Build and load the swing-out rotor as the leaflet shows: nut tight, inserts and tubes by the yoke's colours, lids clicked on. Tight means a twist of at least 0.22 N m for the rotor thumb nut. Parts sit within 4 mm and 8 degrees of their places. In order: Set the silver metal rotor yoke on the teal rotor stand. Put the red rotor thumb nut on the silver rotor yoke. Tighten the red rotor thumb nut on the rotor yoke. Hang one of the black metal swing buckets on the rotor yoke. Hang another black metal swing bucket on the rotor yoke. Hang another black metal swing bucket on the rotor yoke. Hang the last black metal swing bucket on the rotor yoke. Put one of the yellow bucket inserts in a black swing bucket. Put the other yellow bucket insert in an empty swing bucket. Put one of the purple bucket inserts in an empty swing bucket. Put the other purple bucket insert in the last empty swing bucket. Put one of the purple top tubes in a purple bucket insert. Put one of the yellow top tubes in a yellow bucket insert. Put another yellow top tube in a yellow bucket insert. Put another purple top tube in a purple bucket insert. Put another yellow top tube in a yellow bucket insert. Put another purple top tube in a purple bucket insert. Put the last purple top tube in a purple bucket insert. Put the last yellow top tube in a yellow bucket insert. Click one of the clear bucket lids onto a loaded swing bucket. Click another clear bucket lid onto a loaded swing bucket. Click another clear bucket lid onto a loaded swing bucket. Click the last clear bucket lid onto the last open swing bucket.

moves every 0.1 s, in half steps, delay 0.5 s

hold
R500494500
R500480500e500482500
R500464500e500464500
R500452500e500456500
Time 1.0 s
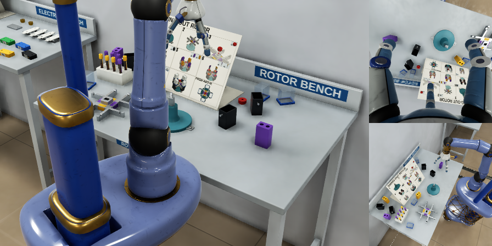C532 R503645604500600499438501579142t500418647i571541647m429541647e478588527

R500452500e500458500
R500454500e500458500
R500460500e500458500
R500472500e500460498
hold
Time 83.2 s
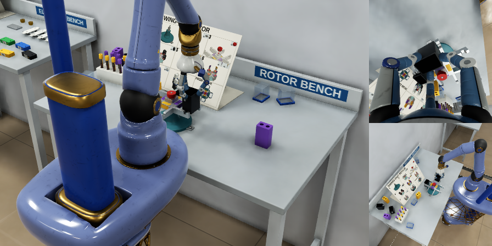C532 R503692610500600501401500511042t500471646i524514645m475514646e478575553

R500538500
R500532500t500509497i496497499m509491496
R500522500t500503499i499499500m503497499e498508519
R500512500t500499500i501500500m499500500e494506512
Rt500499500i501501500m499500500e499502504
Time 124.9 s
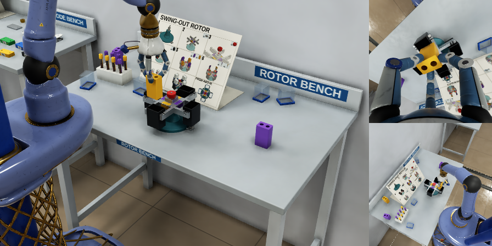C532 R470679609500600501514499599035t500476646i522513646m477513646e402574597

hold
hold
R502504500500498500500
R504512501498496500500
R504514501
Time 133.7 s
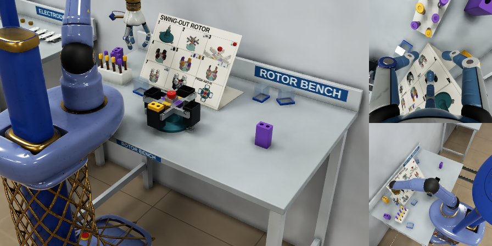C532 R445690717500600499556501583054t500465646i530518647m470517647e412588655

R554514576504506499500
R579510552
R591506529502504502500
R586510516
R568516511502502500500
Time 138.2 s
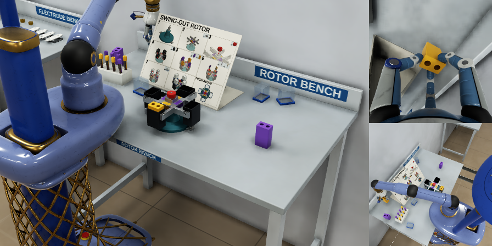C532 R462702752500600501560500580035t500475646i522513646m478513646e427622680

R489466406498550500500
R511476403498562500500
R525484402498566502500
R535488400497570503500
R542492402496572501500
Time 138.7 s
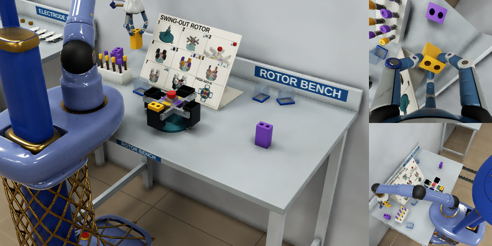C532 R442686739500600501561499579035t500475646i522513646m478512646e411596664

R548496405496572501500e498472453
R549496409498570500500t500509497i485494494e501478457
R551496408498572500500e507480457
R555496406498570500500
R555498408498566500500
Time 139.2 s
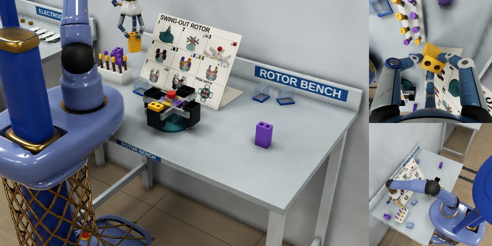C532 R446680712500600501595500530034t500475646i522513646m478512646e409582646

R555498410498562500500
R556496412496558499500
R558496413496554499500m515493493
R563496414498548500500
R565496416500538500500
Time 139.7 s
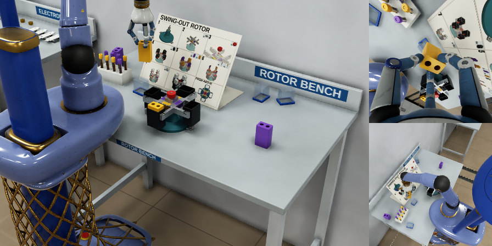C532 R458680689499600501596501471034t500475646i522513646m478512646e410577636

R570496419498524498500
R574496428498498498500
R576500438498476498500m516494493
R566510448498466498500
R553520461500466498500
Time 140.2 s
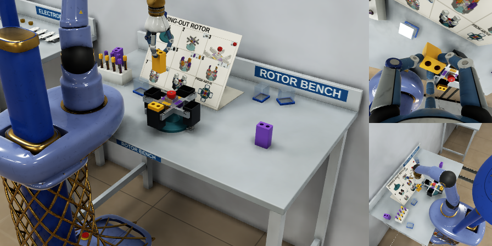C532 R474679665499600501568501426034t500475646i522513646m478512646e415575627

R530524479500476498500
R512520491500486498500
R502510498
R500502500
hold
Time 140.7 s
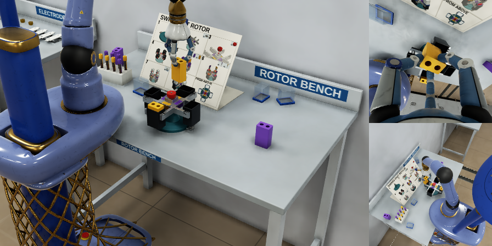C532 R494680645499600500574501432034t500476646i522513646m478512646e426578632

hold
hold
hold
hold
hold
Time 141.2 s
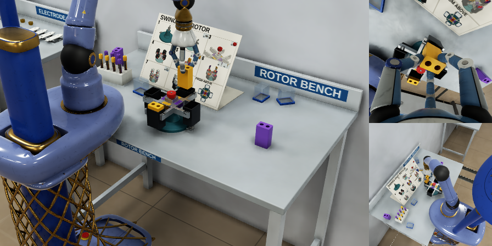C532 R497684643499600500580501440034t500476646i522513646m478512646e428579634

R500500502
Rt500508497i484494494m516495493
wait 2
R502504500500498498500
R504510499
R504512501
R502512502500500498500
R502510500
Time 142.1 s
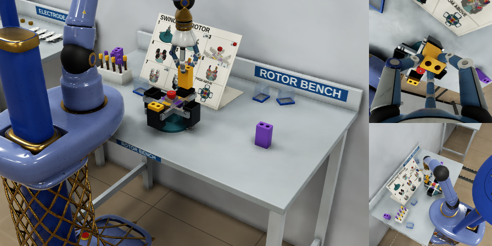C532 R497684643499600500580501440034t500476646i522513646m479513646e428579634

R500508498
hold
hold
hold
hold
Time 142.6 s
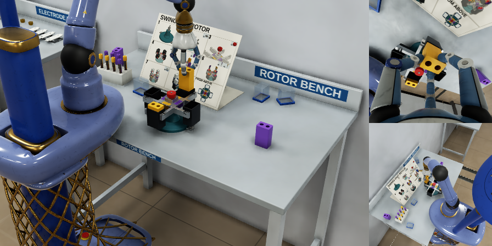C532 R498686643501600500580499440034t500476646i522513646m479513646e429579635

R500508500
R500520500t500507498i483495493
R500532502
R498542500
R498542500
R500536500500500500500
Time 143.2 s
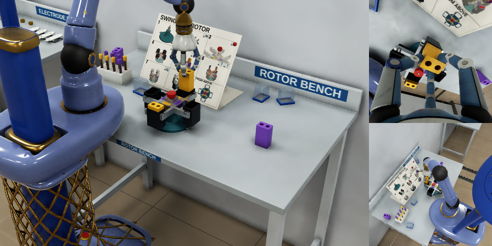C532 R498688643501600500580499440034t500476646i522513646m479513646e429580636

R500530500
R500524500t500505498i488496495m512496495e508512517
R498516500t500502500i496499499m504499499e505508513
R498508502t500499500i501500500m499500500
R500504500t500499500i501501500m499501500
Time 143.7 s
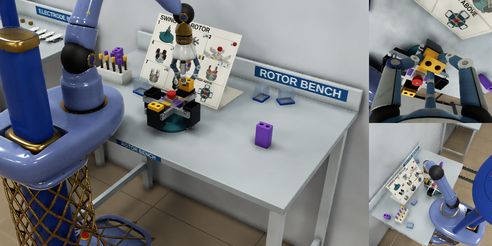C532 R497699643501600499580499440034t500476646i522514646m478513646e435584641

Rt500498499i502501500m498501500
Rt500497500i502501500
R500502502t500494500i505503500m495503500
Rt500492500i506503500m493505500
Rt500494500
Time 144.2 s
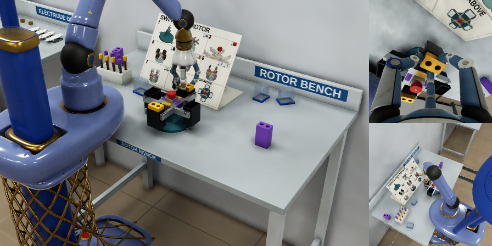C532 R497703643501600499580499440037t500475646i523514647m477513646e436585644

Rm497502500
Ri501500500
hold
hold
hold
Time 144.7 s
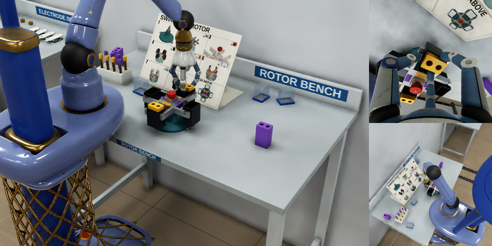C532 R497703644501600499580499440050t500468646i528517646m471517646e436585644

R500488500
R502474498
R514458489
R531450475
R551464456
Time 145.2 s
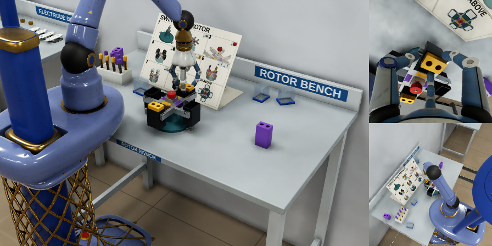C532 R497703644501600500580499440053t500466646i530517647m470518646e436585644

R567484442
R576498438
R578504437
R578504435
R578504435
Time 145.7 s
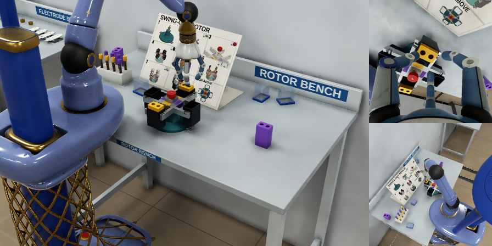C532 R502694640501600500580499440053t500466646i530517647m470518646e435583640

R576504436
R576504436500498498500
R576504436
R576504438
R578504437e564554465
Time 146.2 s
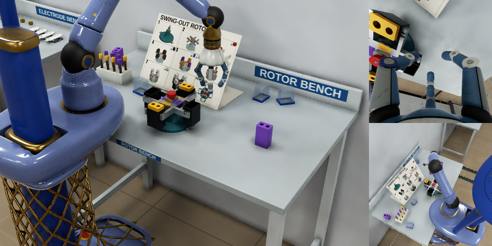C532 R525693620500600500580500440053t500466646i530517647m470518646e455592637

R576504436e563558459
R576506436
R573506441502500498500
R561512451
R547518463
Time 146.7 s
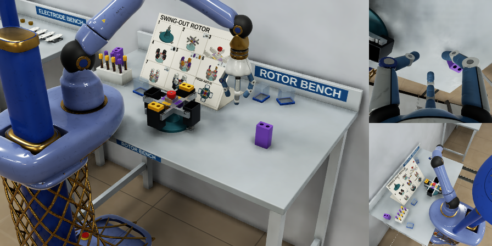C532 R546695603500600500581500441053t500466646i530517647m470518646e474605628

R528518477
R512516491
R504510499
hold
hold
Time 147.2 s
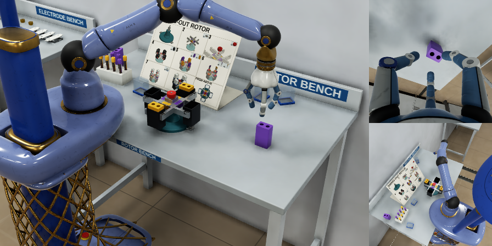C532 R562697589499600500581501441053t500466646i530517647m470518646e486619616

R500498500
hold
hold
R498508500
R496520499
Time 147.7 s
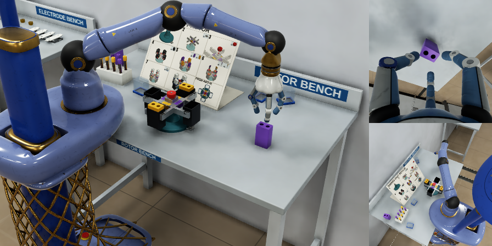C532 R565700587500600500581500441053t500466646i530517647m470518646e489624612

R494532499
R494540499
R496540499
R498534498
R498524500
R498514500
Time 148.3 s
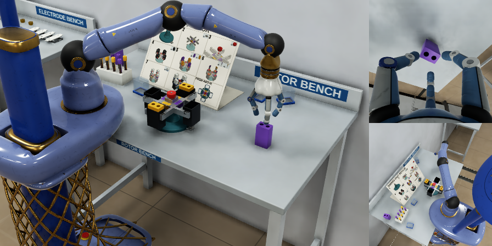C532 R564704587500600500581500441053t500466646i530517647m470518646e489624613

R500506500
hold
hold
hold
Rt500504500i496498500m503498500
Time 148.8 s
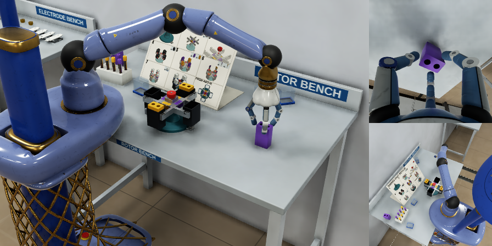C532 R564712587500600500581500441053t500466646i530517647m470518646e490627613

hold
Rt500504500i496498500
Rt500504500i496498500m503498500
Rt500504500i496498500m503498500
Rt500504500i496497500
Rt500504500i496497500m503498500
Rt500504500i496497500m503498500
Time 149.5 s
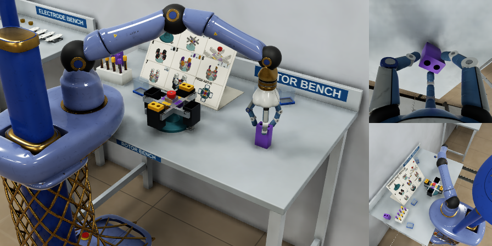C532 R564712587500600500581500441047t500469646i527516646m472516646e490627613

Rt500499500i499500500m503498501
Rt500502499i496498498m502499499
Rt500506498i491495496m507496497
Rt500510496i487493494m511494495
Rt500507497i490495496m509495496
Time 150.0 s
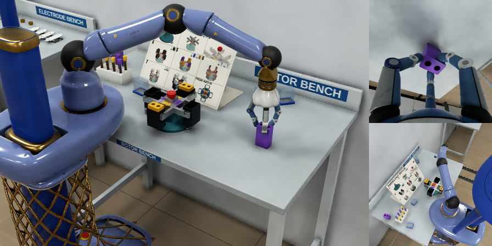C532 R564712587500600500581500441037t500475647i522513647m475514646e490627613

R500492500t500506498m509496497
R500480500
R489460505500508500500
R468442513500522500500
R444436525500536502500e460432548
R425442533500550502500t500508497i489494495m511495496
R414450538498558502500i487493494m512494495
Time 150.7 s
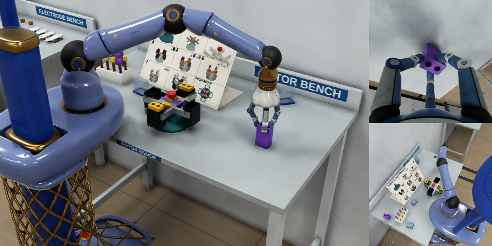C532 R564711586500600500581500441034t500476646i521512646m476513646e489626613

R410454539498560502500t500509496m513494495
R408456539500560502500
R406456540500562502500
R408458539501562504500t500508497i486493494e420452545
R408458539501564504500e417458541
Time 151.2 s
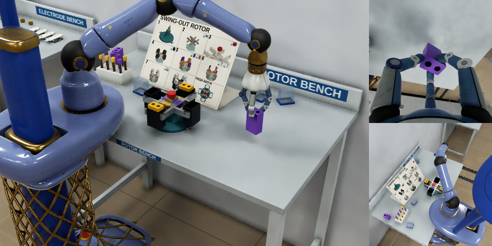C532 R550697592501600500558500419034t500476646i521512646m477513646e477607626

R408462539499564504500e414462536
R408468539499568504500e413468534
R420484535500566502500e425480531
R440504526500558502500
R464516514499544504500
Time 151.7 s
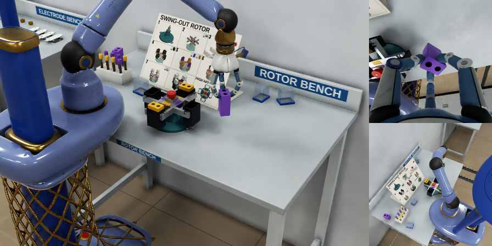C532 R526685603501600500504500400033t500477645i521512646m477513646e454591638

R485520507498528502500
R496516501500514502500
R498506500500506502500
hold
hold
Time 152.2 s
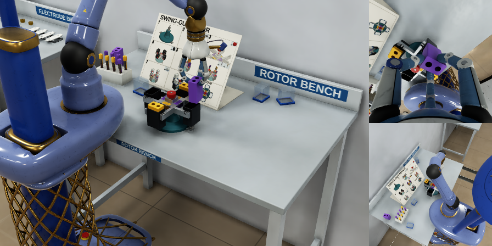C532 R505681612501600500448501414033t500477645i521512646m477513646e437587645

Ri486494494m513495495
hold
hold
R500502500498496500500
R500506502498494500500
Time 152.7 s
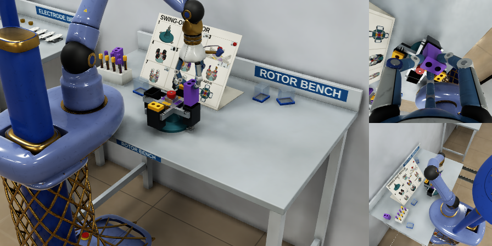C532 R504684612500600500440500420033t500477645i521512646m477513646e438588647

R503512503498494502500
R502514502
R500512502500498500500
R498510500
R500506500i485495494m514495495
hold
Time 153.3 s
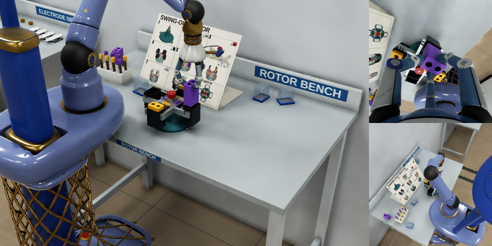C532 R504685613500600499442499418033t500477645i521512646m477513646e439589648

hold
hold
R500508500
R500518500
R500530498
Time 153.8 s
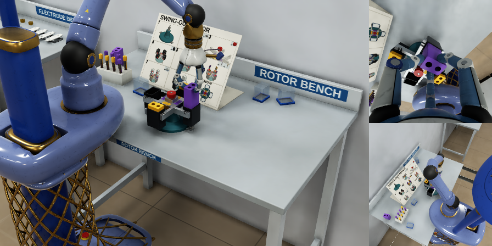C532 R504688613499600498443498418033t500478645i521512646m477513646e440590648

R498540498
R500542500
R500536500
R498528498
R498522498t500505498i489496496m511497496
